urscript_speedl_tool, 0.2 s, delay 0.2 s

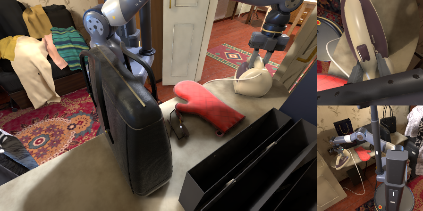R 396 322 558, -3 100 -9, 95 0 -30, 31. Camera 1277, 0 70 72, 100 1 0

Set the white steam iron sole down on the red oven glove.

speedl(in_tool([-0.012, 0.002, -0.125, 0.00, 0.00, 0.00]), a=5)
rq_move(254)
